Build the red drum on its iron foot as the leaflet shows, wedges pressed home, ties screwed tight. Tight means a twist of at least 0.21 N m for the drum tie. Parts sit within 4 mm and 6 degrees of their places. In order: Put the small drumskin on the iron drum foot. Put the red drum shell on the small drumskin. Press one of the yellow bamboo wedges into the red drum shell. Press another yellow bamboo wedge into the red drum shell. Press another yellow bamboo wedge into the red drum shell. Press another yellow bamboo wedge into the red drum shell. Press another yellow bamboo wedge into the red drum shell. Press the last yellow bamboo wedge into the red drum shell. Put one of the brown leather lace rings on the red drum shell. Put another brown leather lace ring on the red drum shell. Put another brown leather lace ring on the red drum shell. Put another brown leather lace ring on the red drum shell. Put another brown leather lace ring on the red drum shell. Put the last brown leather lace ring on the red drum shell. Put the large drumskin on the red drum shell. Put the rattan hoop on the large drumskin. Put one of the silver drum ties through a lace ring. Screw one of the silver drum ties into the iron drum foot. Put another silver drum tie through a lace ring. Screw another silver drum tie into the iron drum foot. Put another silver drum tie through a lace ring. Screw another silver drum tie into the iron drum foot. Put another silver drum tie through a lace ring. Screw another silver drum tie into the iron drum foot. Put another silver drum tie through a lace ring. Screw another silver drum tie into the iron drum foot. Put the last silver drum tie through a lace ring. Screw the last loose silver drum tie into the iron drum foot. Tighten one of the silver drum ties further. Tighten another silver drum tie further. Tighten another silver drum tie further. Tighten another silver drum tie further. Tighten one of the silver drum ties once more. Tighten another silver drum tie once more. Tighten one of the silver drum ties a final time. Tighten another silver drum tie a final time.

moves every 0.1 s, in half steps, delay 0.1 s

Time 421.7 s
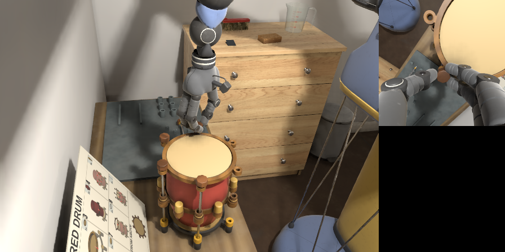C535 R509626432500600499421500439015t500480676i515515677m485520678e518510536

R501498497498520501500
hold
R502498499t500509497i500497499m500490497
Rt500510496i500496498m500489496
Rt500505498i500498499m500494498e502494499
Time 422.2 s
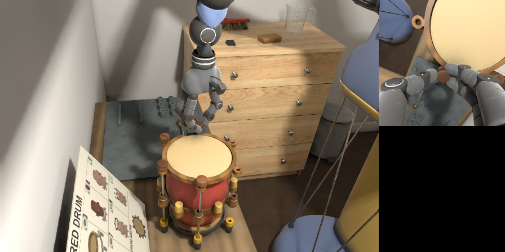C535 R509626432500600498415499447015t500480676i515516677m485521678e519507536

Rt500499500i500499500m500499500e504484495
R502496499t500499500i500501500m500501500
Rt500498500i500503500m500503500
Rt500497500i500504500m500504500
Rt500494500i500508500m500506500
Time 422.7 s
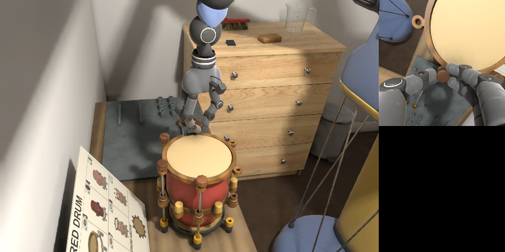C535 R509625432500600498416499446021t500477677i515518677m485523678e520505536

Ri500509501m500504500
Rm500502500
Ri500503501
hold
R504498498501488502500
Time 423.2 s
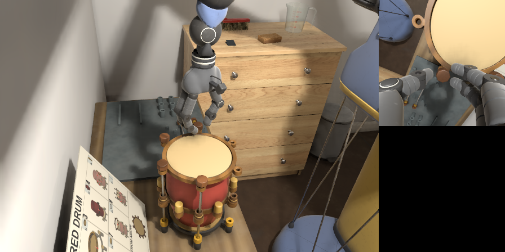C535 R509625432500600498416499446032t500472677i515527678m485527678e520505536

R502498499501466502500e502492495
R502498499500442500500
R500498500500420500500e505484497
R501498502500406500500
R500496500501402502500e508476494
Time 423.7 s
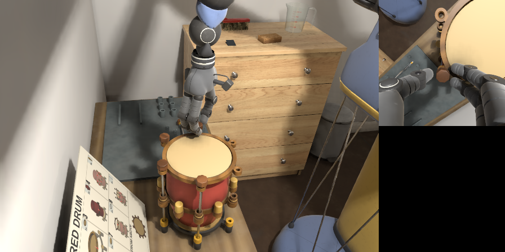C535 R509626433500600498460498409032t500472677i515527678m485527678e521501535

R500498500501402502500
R499496498500402500500
R500498500502402499500e507480492
R497498499501402502500
R498498496501404502500e509474486
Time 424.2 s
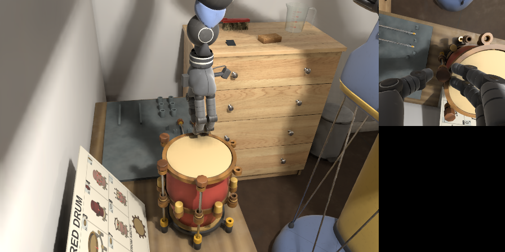C535 R508626433501600498548498412032t500472677i515527678m485527678e523494532

R501498497500402500500
R500496496500402500500e510474484
R501498497500402500500
R500496496500402500500
R502496495500402500500e510474479
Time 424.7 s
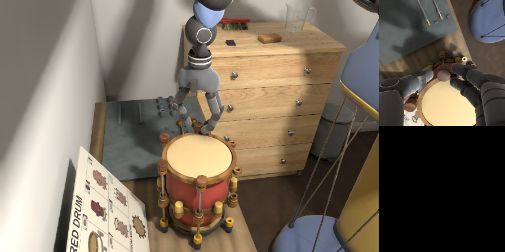C535 R507626432502600499599498485032t500472677i515527678m485527678e526487528

R502496495501404502500
R502496495499402503500e513472478
R504498495500402500500
R504498495500402500500e513474478
R503498496500402500500
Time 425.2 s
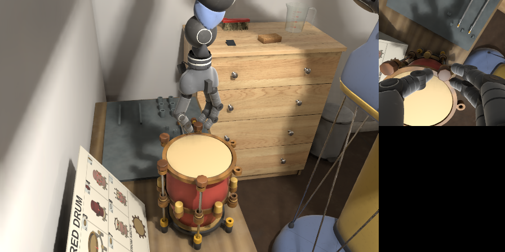C535 R507626431502600499572499570032t500472677i515527678m485527678e530478521

R504498495500400500500
R505496497498398501500e517472476
R505496497498396501500
R507496496501396502500
R506498499501398502500e518474470
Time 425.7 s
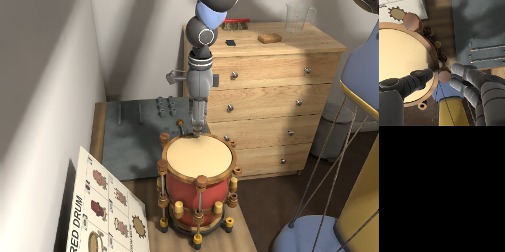C535 R508626431501600500485500599032t500472677i515527678m485527678e535470514

R506498499500398500500
R506496499500398500500e520474474
R504496500500398500500
R505496502500398500500e519474472
R505498502500406500500e510486484
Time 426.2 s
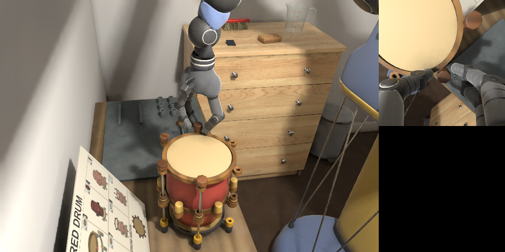C535 R509626431500600500410500544032t500472677i515527678m485527678e541461506

R504498500500426500500e490510512
R501498502500450500500e481526528
hold
R502498499500494500500
R504498495
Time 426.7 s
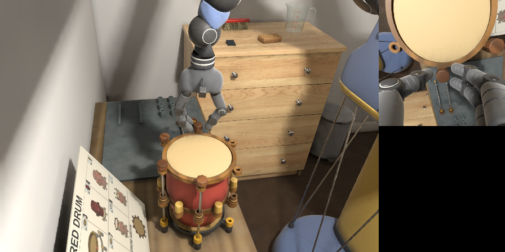C535 R509626432500600499400500506032t500472677i515527678m485527678e540463509

hold
hold
Rt500504500i500496500m500496500
Rt500511500i500489500m500489500e489512510
Rt500503499i500497499m500497499e485518514
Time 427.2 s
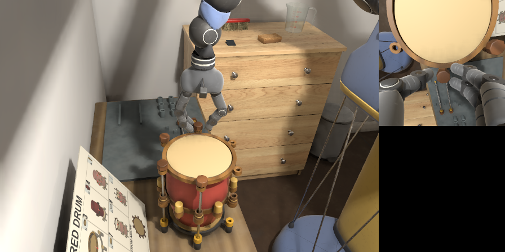C535 R509626431500600499400500506025t500476677i515523678m485523678e539464509

Rt500506498i500495498m500494498
R504498498500502500500t500506497i500497498m500495497
R504496495500520500500t500504499i500498500m500496499e477532525
R503496496500544500500t500504499i500498500m500495499e465548538
R501498497500572500500t500505498i500497499m500493498
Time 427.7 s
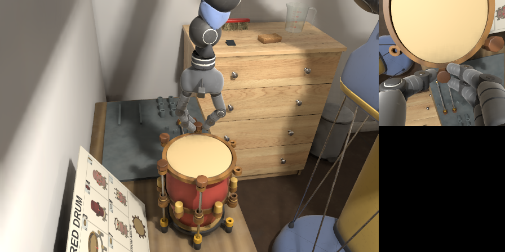C535 R509626431500600499402501522018t500480676i515518677m485522678e535470515

R500498496500592500500t500506498i500496499m500491498
R502498495500600500500t500508497i500496498m500491497
R500498496500602500500i500495498m500490497
R501498497502602499500e481534516
R501498497502602499500
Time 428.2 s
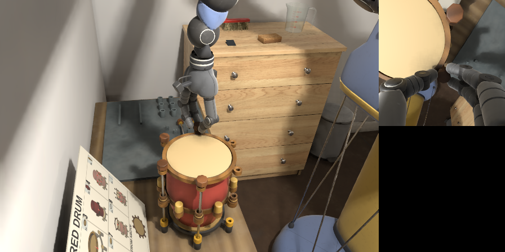C535 R508626431501600499457501590016t500481675i515517676m485522678e530479521

R501498497500602500500i500496499
R501498497500602500500e483536520
R501498497500602500500
R503498496500600500500
R504498498500598500500e485532519
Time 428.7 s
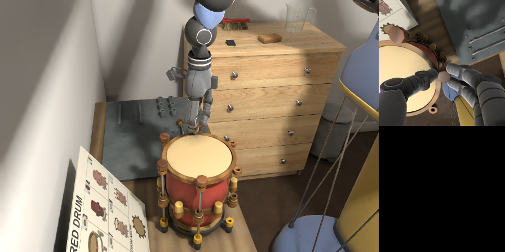C535 R507626432501600499549500587016t500481675i515517677m485522678e526487527

R504498498500598500500
R504498498500598500500
R504498498500598500500e489534517
R504498498500598500500
R505498497500598500500e490530516
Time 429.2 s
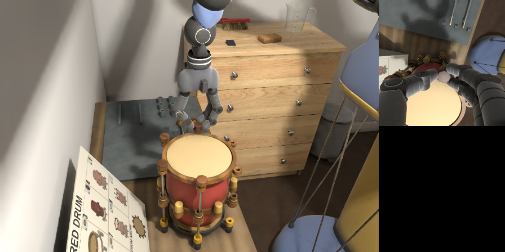C535 R507626433502600499599499515016t500481675i515517677m485522678e523495532

R504498495500598500500
R504498495500598500500
R504498495498598501500e491528514
R504498498500598500500
R504498495500598500500
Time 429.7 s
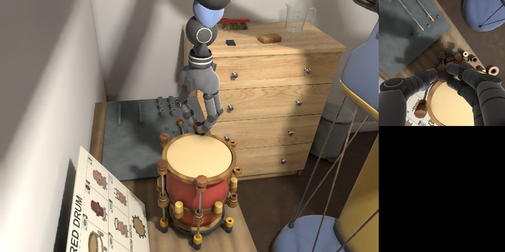C535 R508626433501600498572498431016t500480675i515517677m485521678e521502535

R504498495500598500500e492528511
R504498495500598500500
R504498495500598500500
R504498495500598500500e495524507
R504498495500598500500
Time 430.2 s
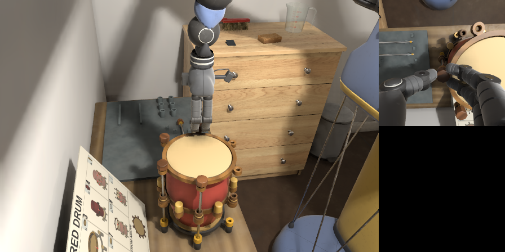C535 R509626433501600498489499401016t500480675i515517677m485520678e519508537

R504498495500598500500
R504498495500598500500e494522501
R504498495501584502500e500494496
R503498496501566502500e508466489
R503498496500540500500e509466491
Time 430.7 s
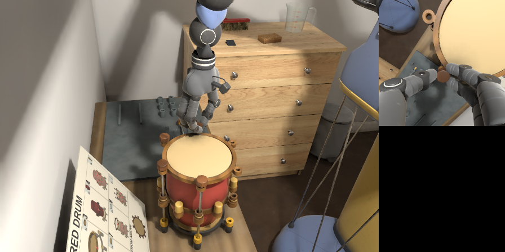C535 R509626432500600499420500439016t500480675i515516677m485520678e519508536

R503498496498516501500
Rt500506498i500498499m500494497
Rt500505499i500499500m500494498
Rt500504499m500495498
Rt500502500i500499500m500498500
R502496499t500500499i500500499m500500501
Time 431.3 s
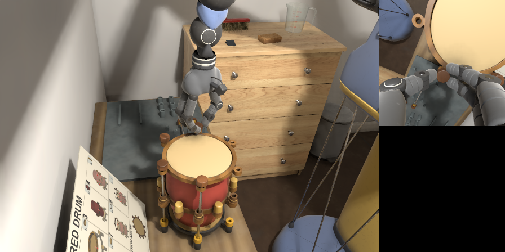C535 R509626432500600499416499445018t500479676i515517677m485521678e519506535

Rt500499500i500502500m500502500
Rt500497500i500503500m500503500
Rt500497500i500504500m500504499
Ri500503500
R504498498t500498500i500504500m500502500
Rt500498500i500504501
R503480496
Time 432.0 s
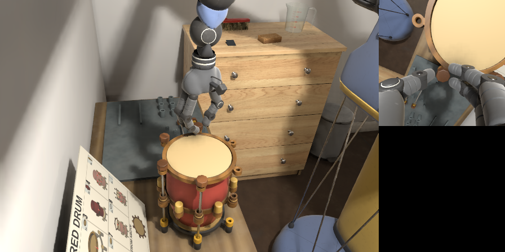C535 R509626432500600499416499445026t500475676i515522677m485525678e519506536

R502454499t500498500i500503501e513464503
R500446522500506500500e525438519
R496450554500514500500e530446550
R491466583500520500500e525480579
R485484598500524500500e521504595
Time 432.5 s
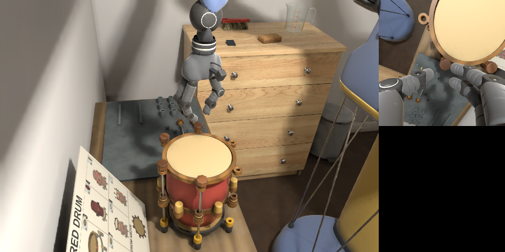C535 R508616440499600499413498451030t500473676i515526678m485525678e526495546

R483496603500526500500m500501500e524510595
R482498601500526500500e527514592
R486498599500526500500e530518593
R488502599502526499500t500500501e530520590
R488514599502524499500e530526586
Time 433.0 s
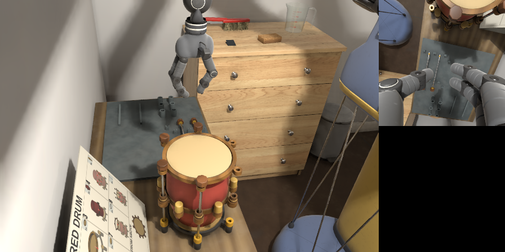C535 R503615468499600498404498473031t500473676i515526678m485526678e534498572

R487526597500524500500e530532581
R486542590501522502500e527540574
R488556582501520502500e520556566
R490568573501518502500e515568560
R492576563501516502500e511564548
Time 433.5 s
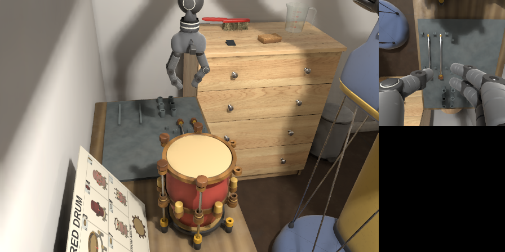C535 R500626493499600498400498494031t500473677i515526678m485526678e541510591

R495584556501514502500e510556537
R495588552501514502500
R492586551501514502500
R493586553500514500500
R495588552498512501500e513550529
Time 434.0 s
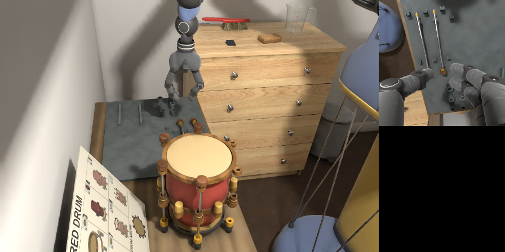C535 R497650508498600499400498507031t500473677i515526678m485526678e543525600

R495588552499512503500
R494584546501512502500
R495580539501510502500
R498564523499506503500
R501548511e507550514
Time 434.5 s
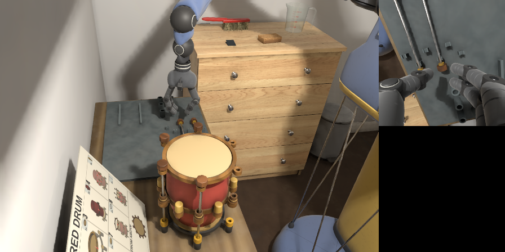C535 R495674521498600499402498517031t500473677i515526678m485526678e545537604

R503526501e505540511
Re502520504
hold
hold
R504510498e501524502
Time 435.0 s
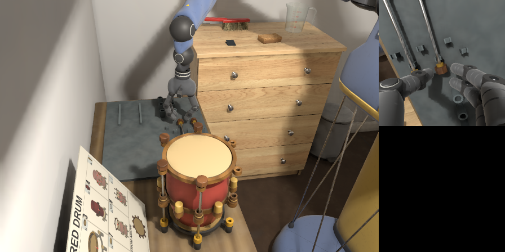C535 R495679522497600499402498518031t500473677i515526678m485526678e545541605

R504522498e503544505
R504526500e502540504
R504522500501502502500
R504510498
hold
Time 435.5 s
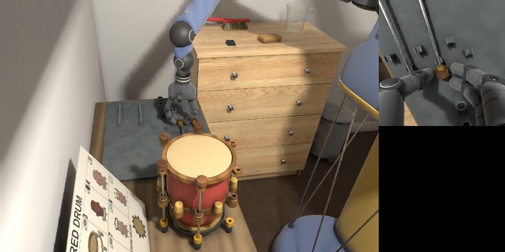C535 R496685522497600499402497519031t500473677i515526678m485526678e545548606

hold
hold
R502498499t500505500i500496500m500496500
Rt500506500m500495500
Rt500506500i500495500
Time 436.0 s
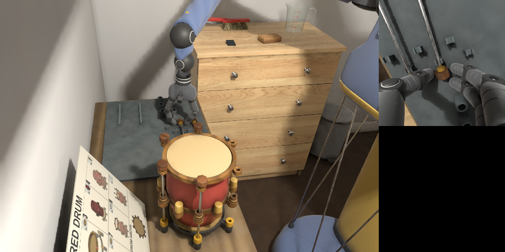C535 R496685522497600499402497519025t500476677i515523678m485524678e545548606

Rt500501499i500499500m500499500
Rt500503498i500499499m500499499
Rt500505498i500497499m500498499
hold
hold
Rt500505499i500496499m500499500
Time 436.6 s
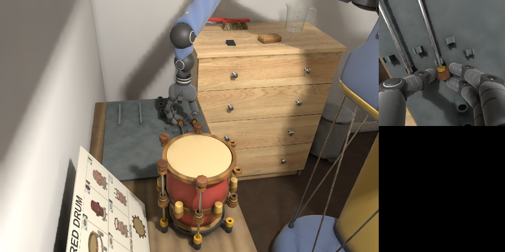C535 R496685522497600499402497519021t500478676i515522678m485521677e545548606

Rm500499500
Rm500498500
Rt500506498i500495499
hold
Rt500507498m500499500
Ri500494499m500498500
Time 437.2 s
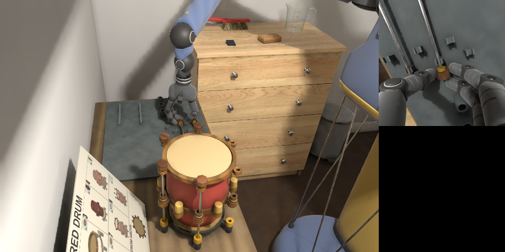C535 R496685522497600499402497519019t500479677i515522678m485518677e545548606

hold
Ri500494498
hold
Rt500506498i500495498m500501500
hold
R502494499t500505498
R502486499499500498500t500506498
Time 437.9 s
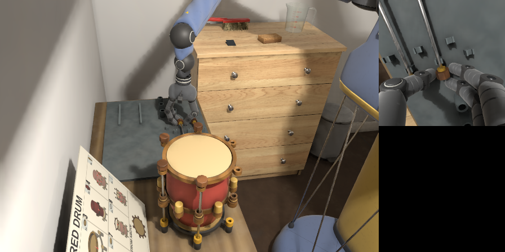C535 R496685522497600499402497519019t500478677i515522678m485518677e545548606

R502474499497500499500
R503454496495500498500t500506498i500494498m500499499
R504436494490500498500
R503422487488500499500t500504499m500501500e527472531
R506416481487500497500t500505499i500493498m500500501e524470526
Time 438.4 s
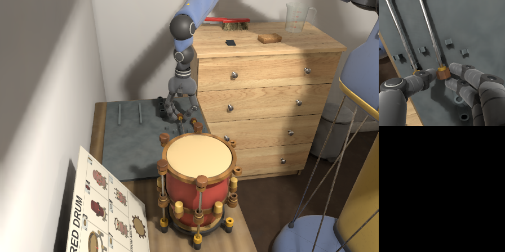C535 R496674521498600494402499519018t500480676i515523678m485517676e550544611

R507416470487500496500i500492498e518472518
R509422461487498496500t500506498m500499500
R508422453487498497500t500505498i500493498
R508430449487500497500t500504499i500494499m500501500
R510438445487500497500t500503499i500495498
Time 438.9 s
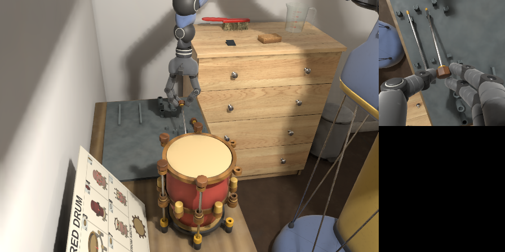C535 R497653511500598482402503518017t500480677i515523678m485517677e553537614

R511446447487500497500t500502499m500502500
R509460460490500498500t500501499i500495498e500488496
R508474471495500498500e497490495
R505486484t500504499i500494498
R504492494497500499500t500507498i500493498m500498500
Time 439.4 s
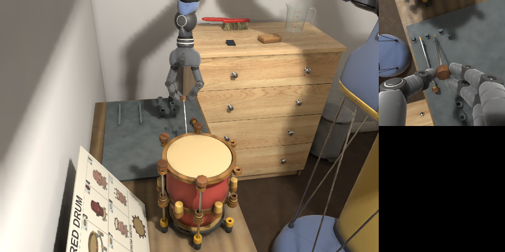C535 R499642500501597474402506518020t500478677i515522678m485519677e552535612

hold
Ri500492498
Rt500507498i500490497m500498499
Rt500512496i500486496m500494498
R501492497t500514495i500485495m500493498
R501470497i500483495m500493498
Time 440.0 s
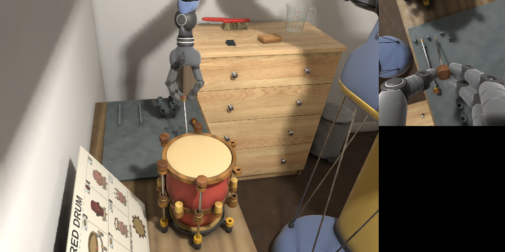C535 R499642500501596473402506518016t500481676i515523678m485515676e553535613

R504448495500498500500t500514494i500483494
R519434484503490501500i500482494
R535432468507480501500m500497499e485462479
R550438449510470502500e470454459
R562446437511462503500e463456449
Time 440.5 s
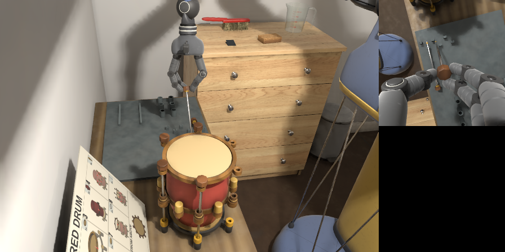C535 R503628496503597476400505508014t500481676i515523678m485513676e550526609

R569452433511458503500e461456441
R569452433511458503500
R572454434511458503500
R572452434510458506500
R572452434508458507500e468448429
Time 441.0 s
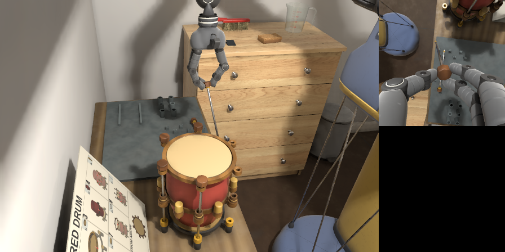C535 R521616479505599487404501471014t500481676i515523678m485513676e539514591

R571452432508458507500
R566452432508458507500
R561452431508458507500
R550454427506460508500e480444413
R540452425505460509500e490436411
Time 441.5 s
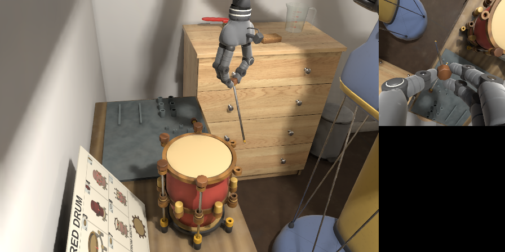C535 R538604461500600496423497436014t500481676i515523678m485513676e532497567

R528454423505460509500e506412411
R518454421503460510500e528386409
R507452418503460510500e529404416
R496450414501460511500e516440426
R486452411499458512500e509464430
